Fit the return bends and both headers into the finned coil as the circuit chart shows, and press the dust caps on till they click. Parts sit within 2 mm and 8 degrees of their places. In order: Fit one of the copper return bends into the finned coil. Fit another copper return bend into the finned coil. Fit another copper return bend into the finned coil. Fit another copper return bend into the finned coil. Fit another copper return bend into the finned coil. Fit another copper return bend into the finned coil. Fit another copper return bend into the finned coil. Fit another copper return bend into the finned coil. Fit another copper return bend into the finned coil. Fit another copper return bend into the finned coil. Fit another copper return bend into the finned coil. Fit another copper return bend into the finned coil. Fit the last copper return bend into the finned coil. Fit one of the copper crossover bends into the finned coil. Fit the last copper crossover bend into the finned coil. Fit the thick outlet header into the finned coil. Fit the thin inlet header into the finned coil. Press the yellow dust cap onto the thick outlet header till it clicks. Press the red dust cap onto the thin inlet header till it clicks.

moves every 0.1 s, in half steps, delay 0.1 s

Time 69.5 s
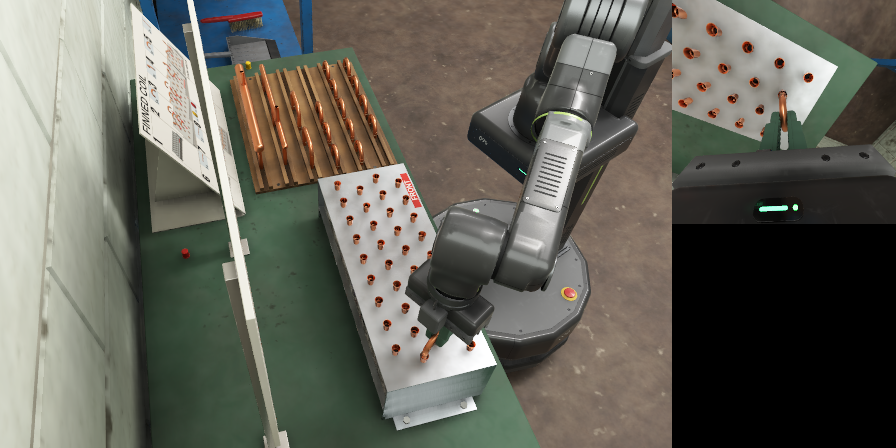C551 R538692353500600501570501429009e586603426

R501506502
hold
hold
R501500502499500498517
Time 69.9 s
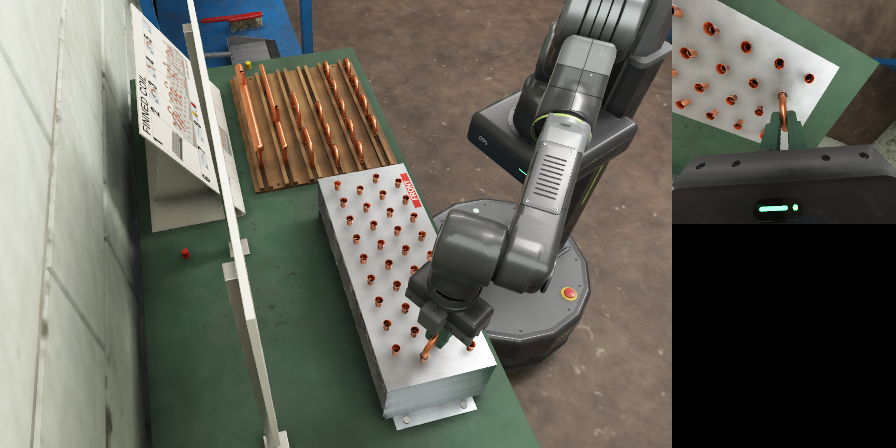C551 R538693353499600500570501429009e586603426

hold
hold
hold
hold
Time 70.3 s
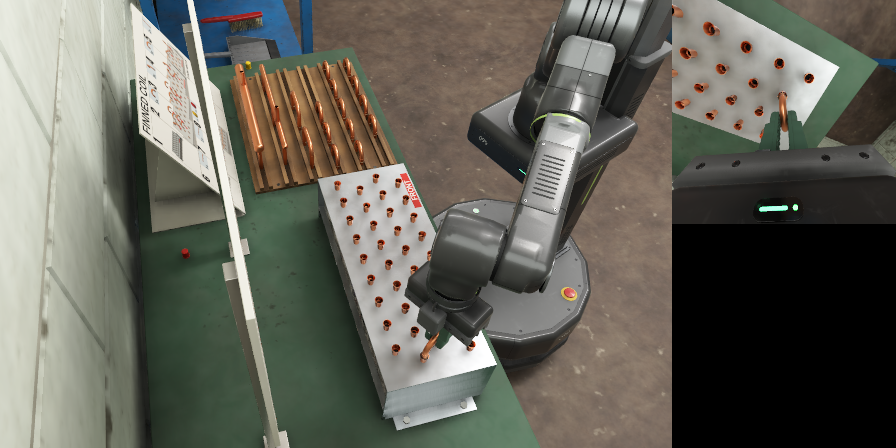C551 R538693353500600500570500429026e586604425

hold
R499494503
R499478504
R500462511500498500500
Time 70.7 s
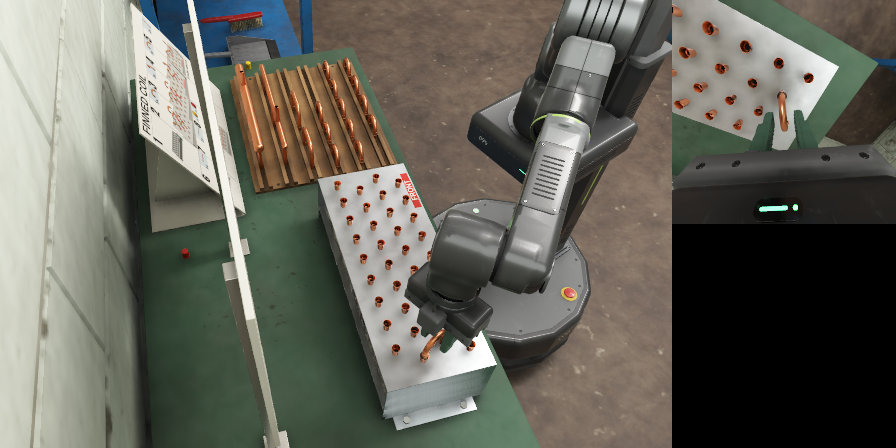C551 R538692353500600500570500429026e586603426

R494456532500492500500
R486464558502488499500
R481480585502482499500
R479496603502476499500
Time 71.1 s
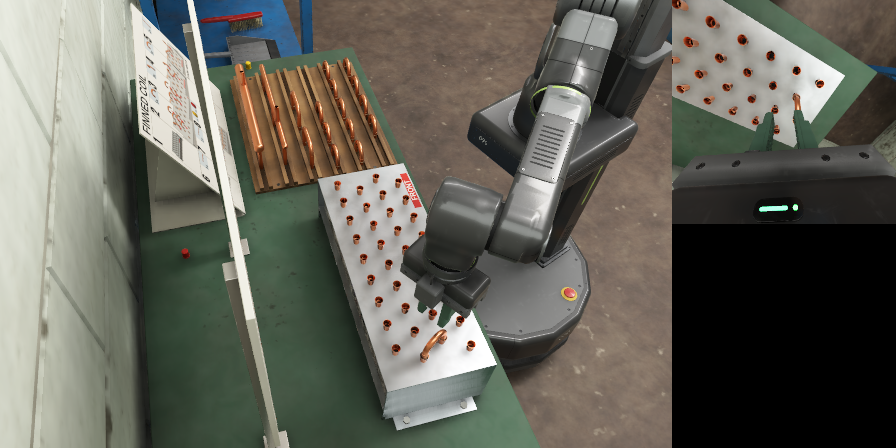C551 R536685361500600501575500434026e587598431

R478504612500476500500
R478508612500476500500
R478510612500476500500
R478512612502476499500
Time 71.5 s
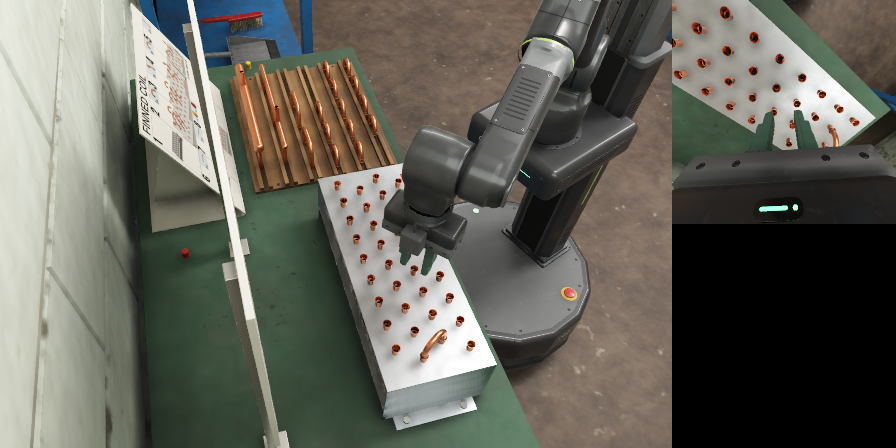C551 R531687384500600501586500449026e586587444

R478512612503476501500
R479512609501476502500
R480512611500476500500
R480514611500476500500
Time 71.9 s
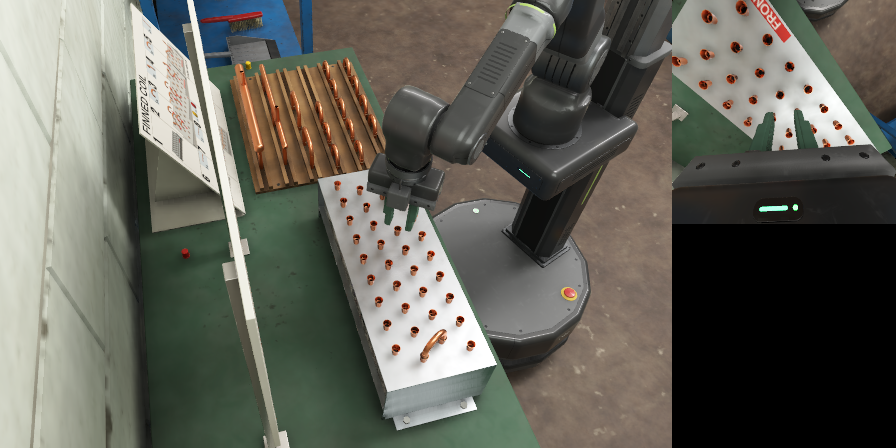C551 R526690411500600501595500467026e585579459

R479514609501476502500
R479514609501476502500
R482516610500476500500
R482518610500476500500
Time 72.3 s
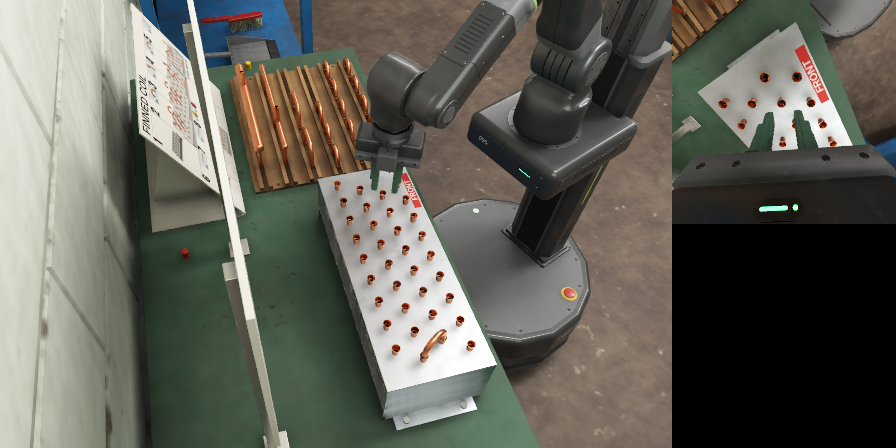C551 R521693431499600500599501483026e584577467

R483520608500476500500
R483522608500476500500
R483526608502476499500
R485530607502476499500
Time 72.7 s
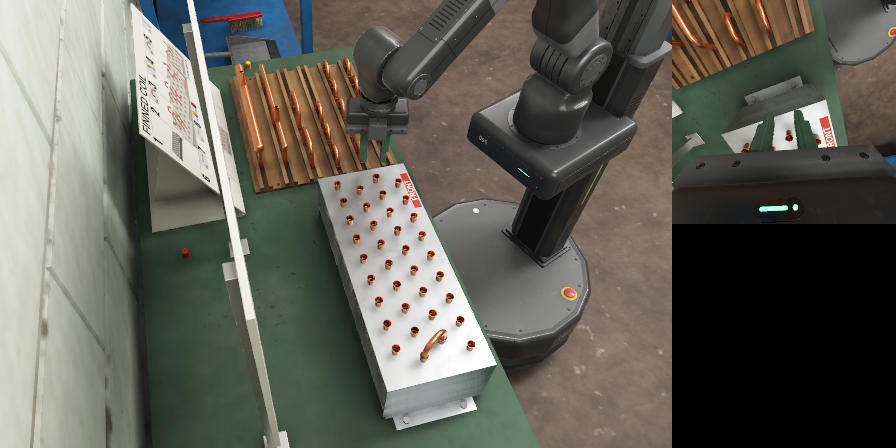C551 R517699458500600500600500503026e580575478

R484532605500476500500
R484534603501476502500
R487544594501478502500
R489552578500482500500
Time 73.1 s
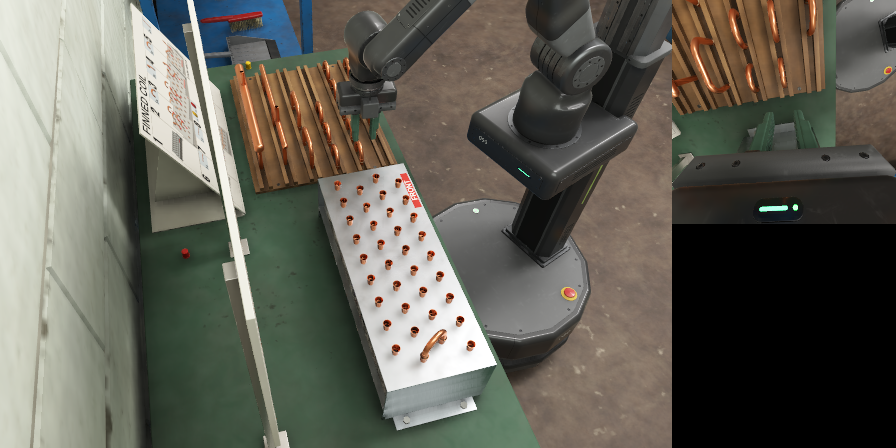C551 R514705477500600500598500519026e575576483

R494552549502490499500
R498542520503496501500
R501524504
hold
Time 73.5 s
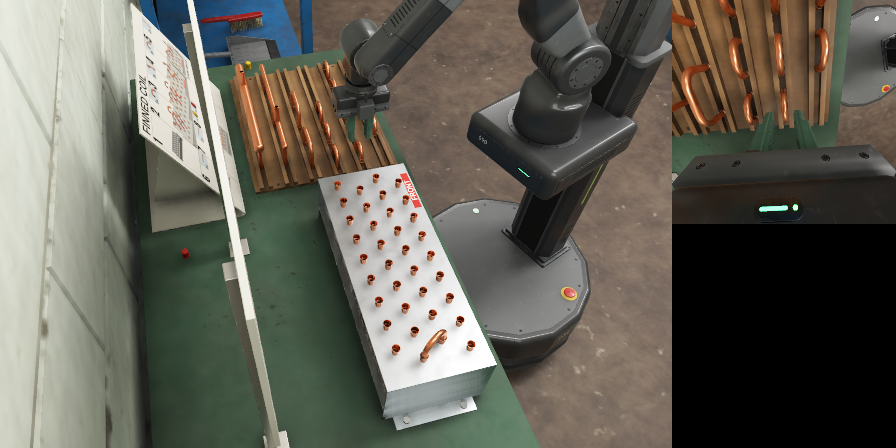C551 R512716486500600500597500526026e565581485

hold
hold
R503510501
R503520501
R503524501
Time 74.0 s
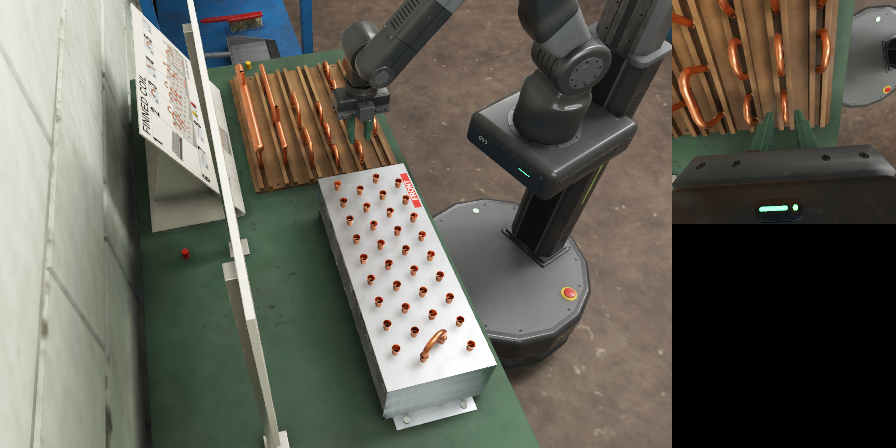C551 R513718486500600500597500525026e563582485

R503522501500500500474
R503516501
R502508499
hold
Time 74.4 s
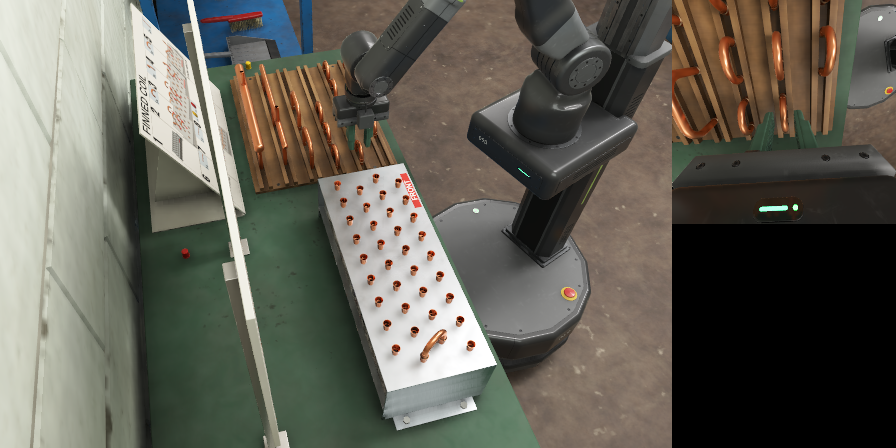C551 R513722486500600500597500525022e560584484

hold
hold
hold
R503482501
R503460497
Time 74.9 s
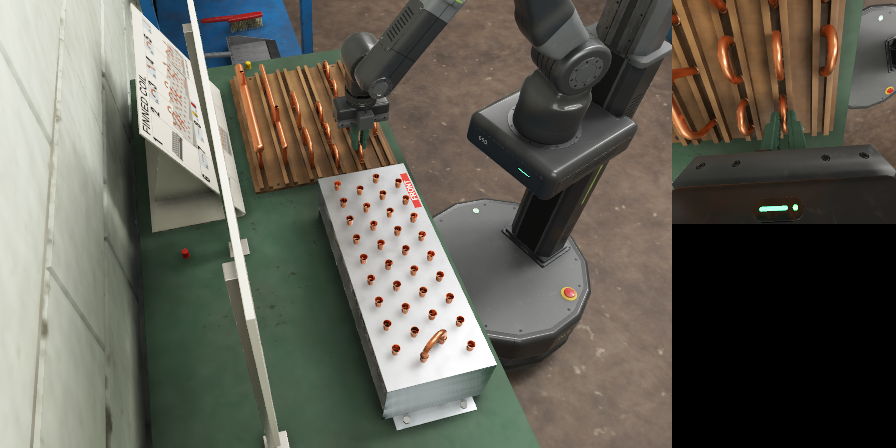C551 R513722486500600500597500525009e560584484

R507436483
R511422464501498497500
R517422445501498496500
R521428429501498496500
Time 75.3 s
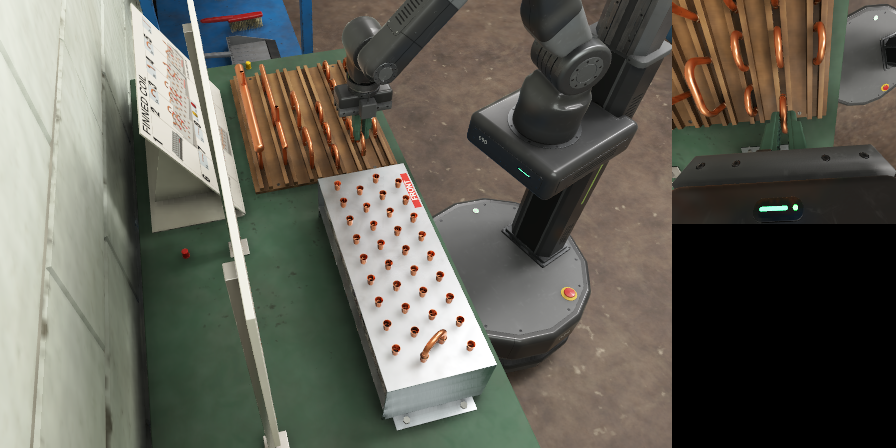C551 R514708481501600501596499526009e573576484

R524434419501498496500
R524438413500498494500
R525448408500498494500
R524456405
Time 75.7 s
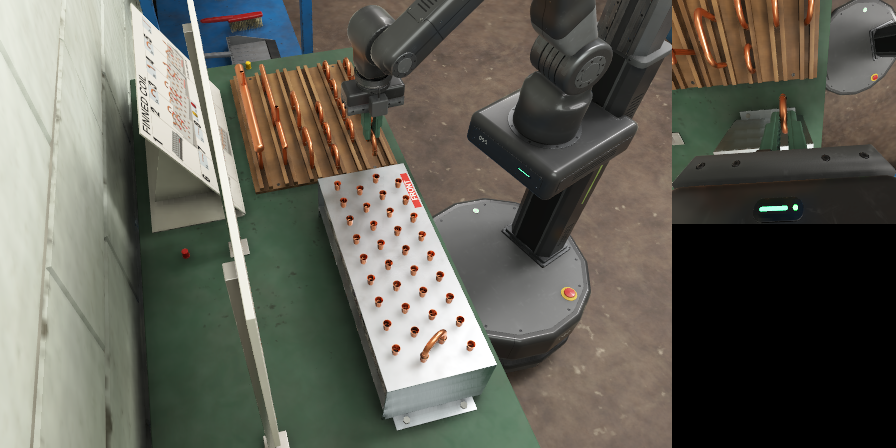C551 R519694463504600501596495527009e583573480

R522466401499498496500
R520474400
R516482397
R513486393
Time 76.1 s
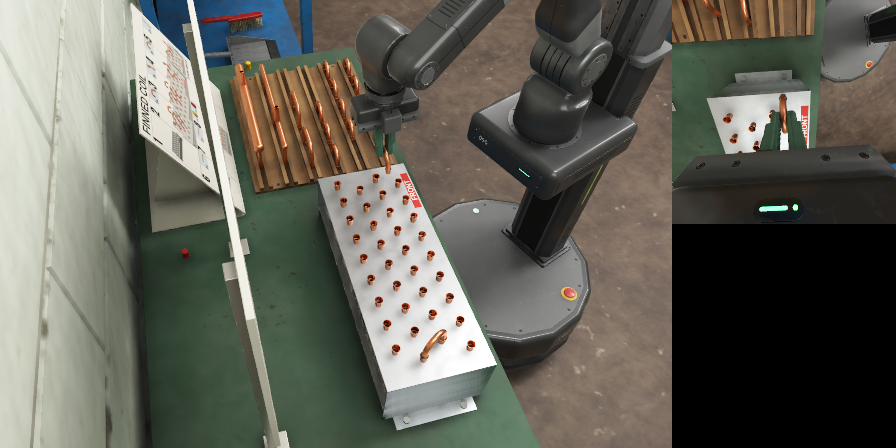C551 R523687442506600502596493528009e586574473

R511486394498502501500
R511486394499502503500
R511486394
R510488397499500503500
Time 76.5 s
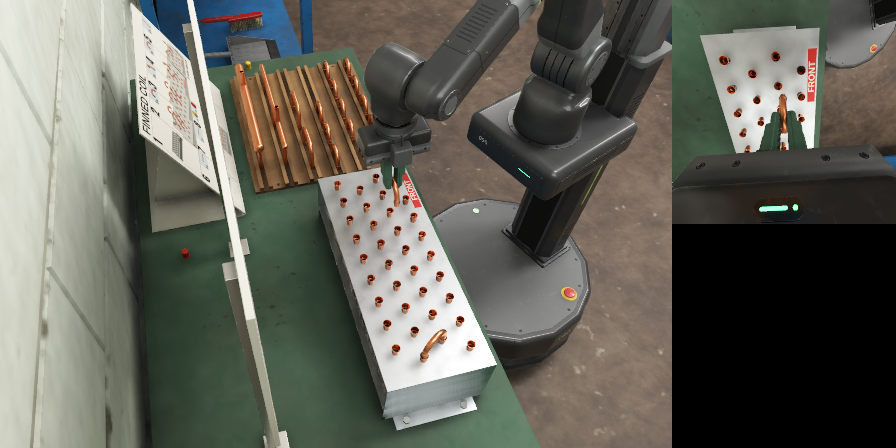C551 R525685421506600502596494528009e586576466

R508486395499502503500
R509486395499502503500
R509490395
R510492397497500503500
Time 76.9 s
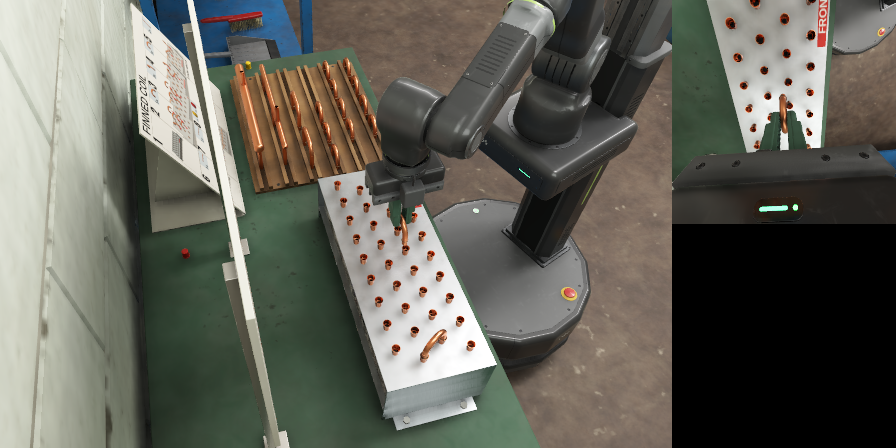C551 R527682395504600502596496527009e584584451

R509494395497502503500
R511498399497502503500
R509510412499500503500
R506522432498500505500
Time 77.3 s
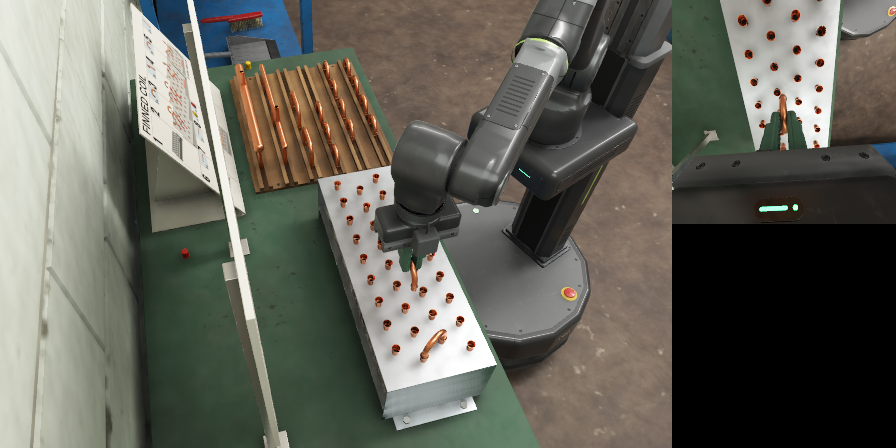C551 R529681375502600501597498526009e584590441

R503532461
R504534486
R502522499
hold
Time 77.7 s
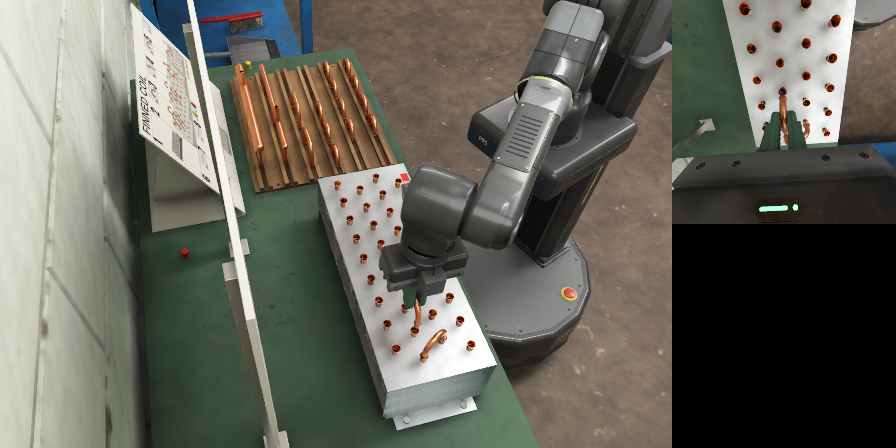C551 R529688365500600500597500526009e583597434

hold
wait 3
R499498504
hold
R499498504
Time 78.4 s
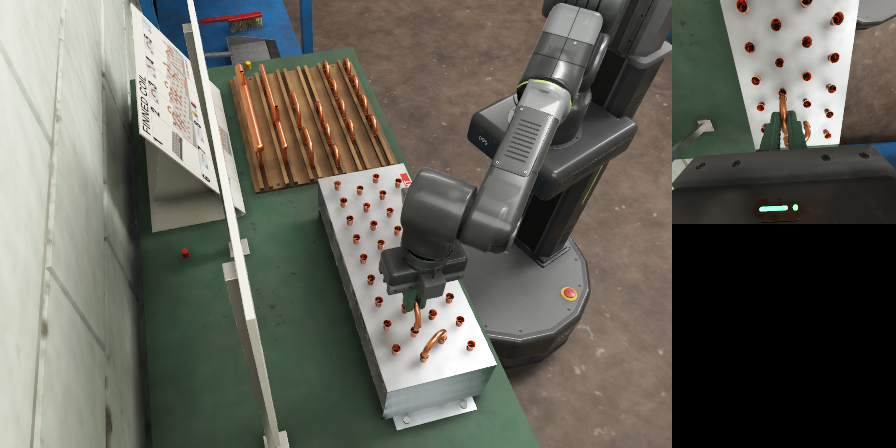C551 R530689365500600500597500526009e583597433

hold
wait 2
R499502503
R499506503
R499510504
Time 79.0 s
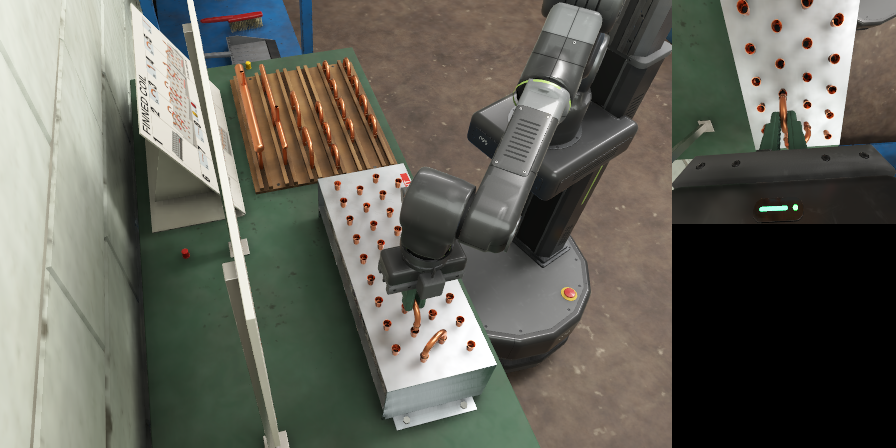C551 R529689365500600500597500526009e583597433

R499510504
R501508502
R501508502
R501510502
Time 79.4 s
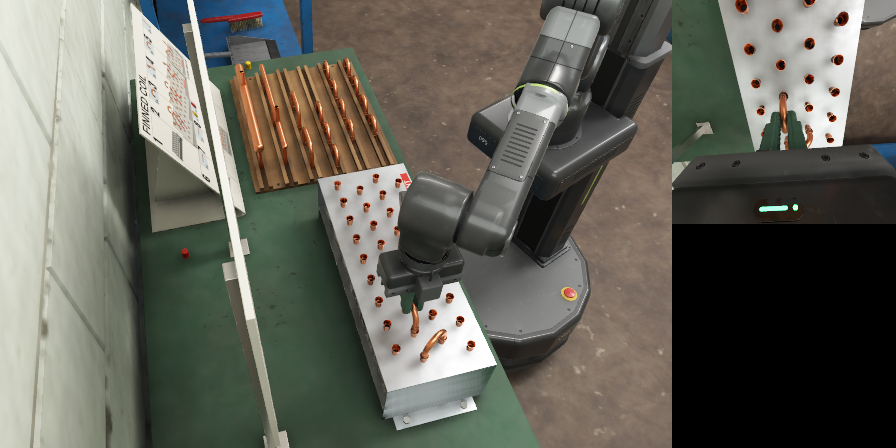C551 R529692365500600500597500526009e583598433

R501512502
hold
hold
R501500502500500500517
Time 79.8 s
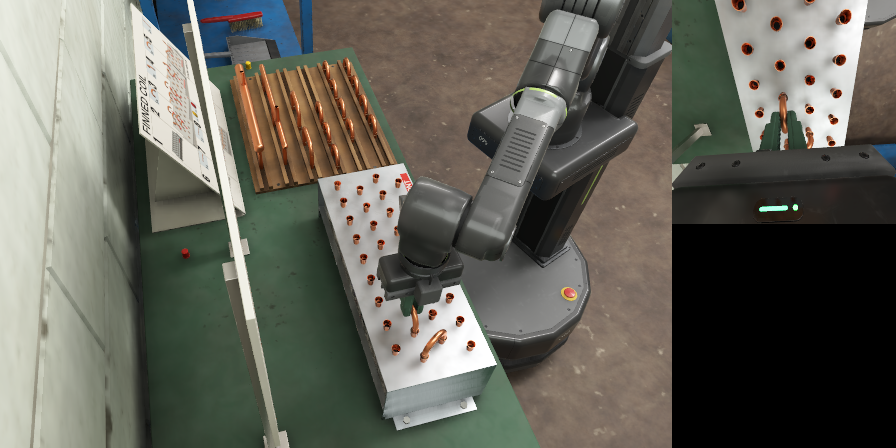C551 R529693365500600500597500526009e583598432

hold
hold
hold
R499494504
R499478504
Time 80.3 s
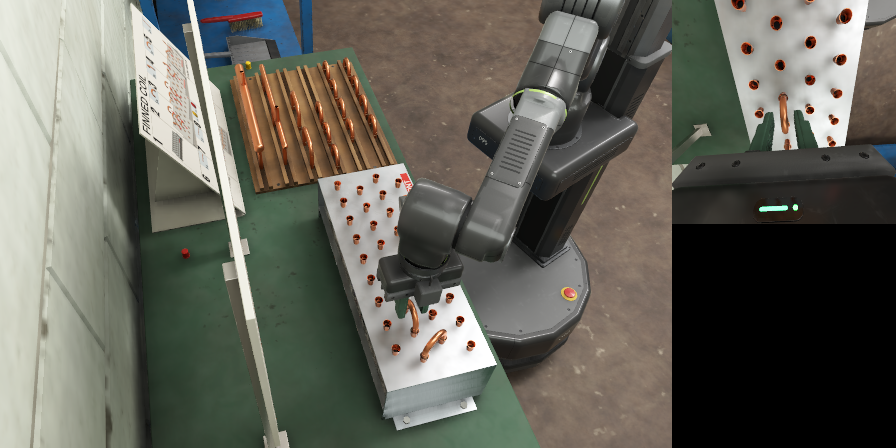C551 R529694365500600500597500526026e582599432

R499462509
R494458530
R485464554499500498500
R478480582
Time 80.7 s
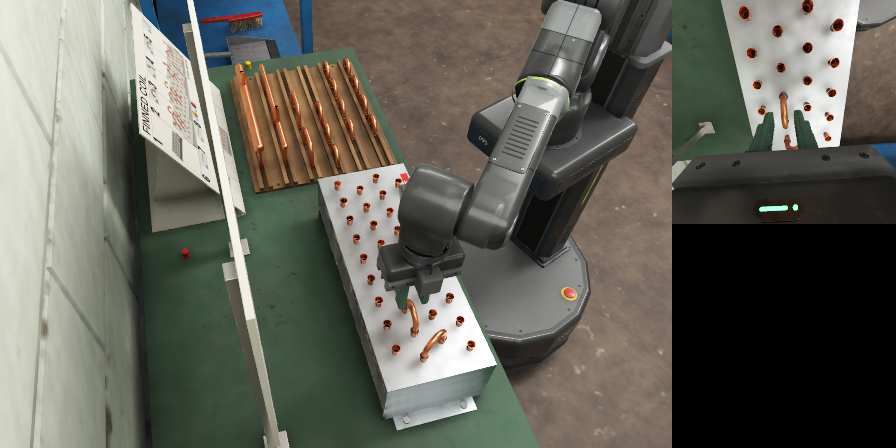C551 R529688368500600500597500526026e583595435

R473496599
R472506607502500499500
R473510609
R472514607
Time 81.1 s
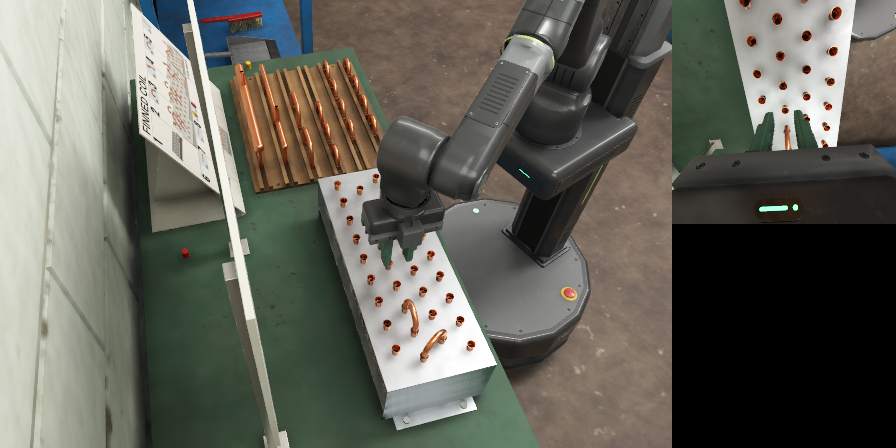C551 R522687390501600500597499526026e581586449

R474516607
R474516607
R475516609
R474518607
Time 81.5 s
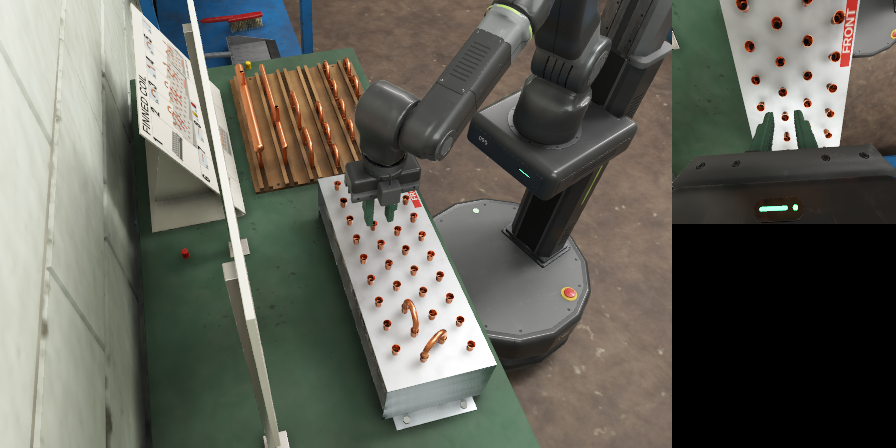C551 R517690413501600500597499526026e579581460

R474518607
R474518607500500500500
R474518607
R474520607
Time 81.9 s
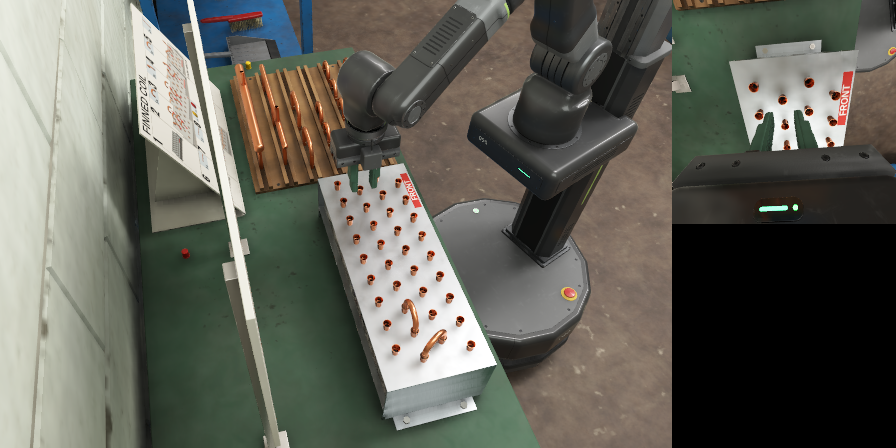C551 R511694436501600500597499526026e576579469

R473522605
R475526604
R475528604
R477530604
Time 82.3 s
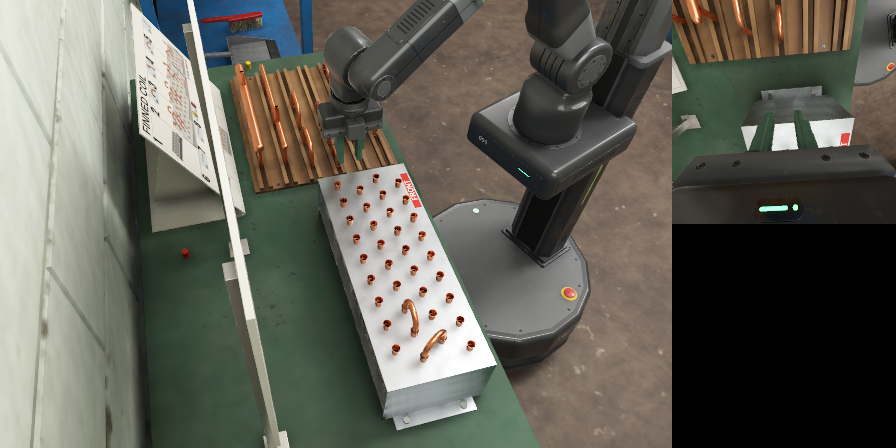C551 R506699455501600500597499526026e572579475

R478534601501502502500
R481544590
R484550576501500502500
R491550546501500502500
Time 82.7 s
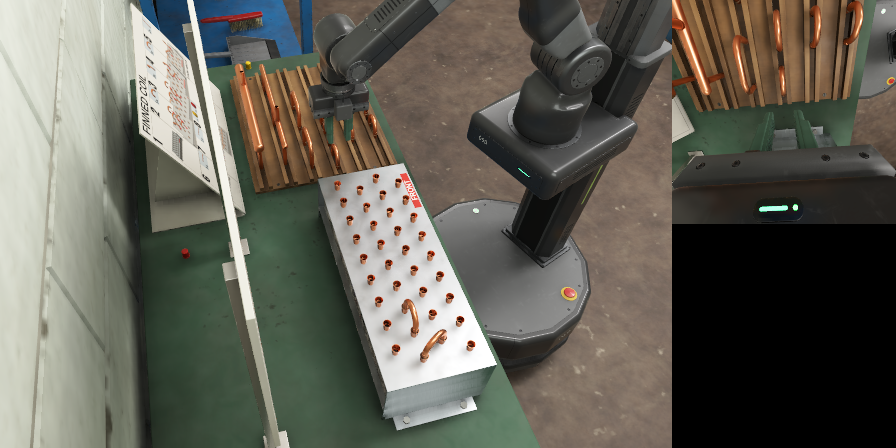C551 R500709479501600500597499525026e562583484

R498542520
R503524503
hold
hold
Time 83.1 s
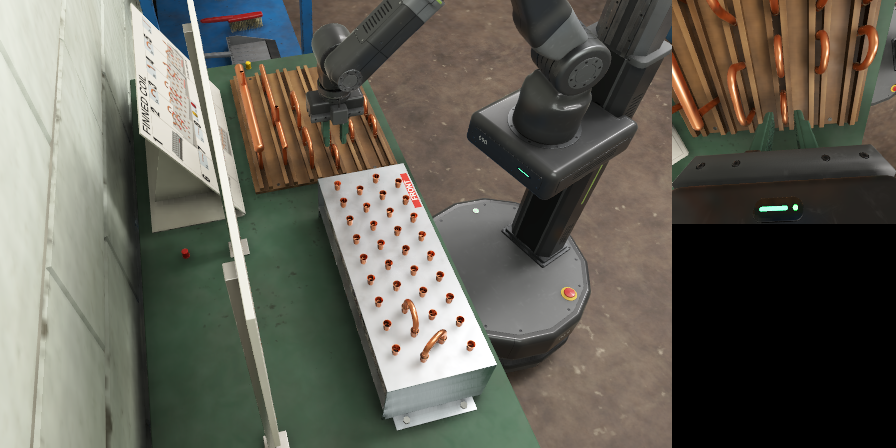C551 R499716483501600500597500525026e558586484

hold
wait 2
R502498499
R503498497
hold
